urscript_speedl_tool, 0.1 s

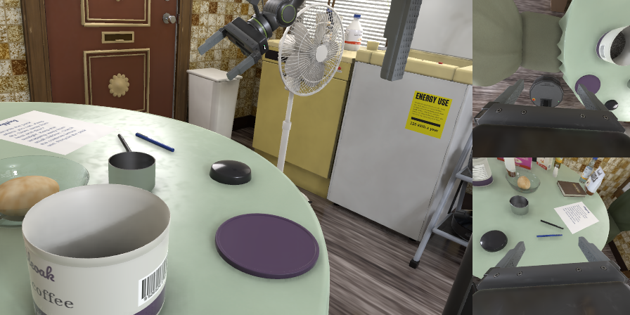R -30 175 1012, -71 60 -38, -65 -33 69, 110. L 167 42 267, 0 100 0, -72 0 69, 110. Camera 386, 4 39 92, 100 -10 0

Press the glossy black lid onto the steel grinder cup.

speedl(in_tool([-0.004, -0.132, 0.032, -0.15, -0.09, 0.44]), a=5) # right
rq_move(0) # right
speedl(in_tool([0.000, 0.001, 0.000, 0.00, 0.00, 0.00]), a=5) # left
rq_move(0) # left
